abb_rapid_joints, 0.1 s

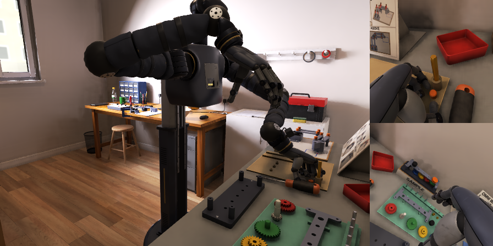R joints 106 89 -85 124 -100 77 -144, 447 -377 314, 0 0 -100, 100 0 0, 96, tips 15 -12 123, 21 106 124, 4 106 125, -13 107 122, -28 104 102. L joints 65 -1 -103 76 20 -80 144, 571 -98 3, 32 -34 -88, -76 -64 -3, 15, tips 18 -26 106, 17 -68 108, 6 -43 74, -10 -40 66, -21 -39 60. Torso joints 727. Base. Camera 646 -942 388, -57 79 -22, 81 59 0
T_ROB_R: MoveAbsJ [105.6,88.8,-85.1,124.1,-99.7,76.7,-143.5], vmax, fine, tool0;
T_ROB_R: g_MoveTo 96.0;
T_ROB_R: Set_thumb [15.0,-12.0,123.1];
T_ROB_R: Set_index [21.1,105.7,124.2];
T_ROB_R: Set_middle [4.0,106.2,125.3];
T_ROB_R: Set_ring [-12.5,106.7,121.6];
T_ROB_R: Set_little [-28.1,104.4,102.2];
T_ROB_L: MoveAbsJ [65.0,-0.8,-103.2,76.1,20.2,-79.9,144.5], vmax, fine, tool0;
T_ROB_L: g_MoveTo 14.6;
T_ROB_L: Set_thumb [17.6,-26.0,106.1];
T_ROB_L: Set_index [17.1,-67.9,107.9];
T_ROB_L: Set_middle [6.3,-43.3,74.0];
T_ROB_L: Set_ring [-9.6,-40.4,66.2];
T_ROB_L: Set_little [-21.0,-38.9,59.8];
Set_torso [726.9];
Set_base [0.0,0.0,0.0];

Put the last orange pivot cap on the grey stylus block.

T_ROB_R: MoveAbsJ [105.6,88.7,-85.1,124.0,-99.7,76.7,-143.6], vmax, fine, tool0;
T_ROB_R: Set_thumb [14.9,-11.9,123.1];
T_ROB_L: MoveAbsJ [65.0,-0.9,-103.2,75.9,20.2,-79.9,144.4], vmax, fine, tool0;
T_ROB_L: g_MoveTo 11.9;
T_ROB_L: Set_thumb [17.6,-29.1,106.1];
T_ROB_L: Set_index [18.1,-63.9,107.9];
T_ROB_L: Set_middle [6.3,-43.4,74.2];
T_ROB_L: Set_ring [-9.7,-40.4,66.2];
T_ROB_L: Set_little [-20.8,-38.8,59.8];
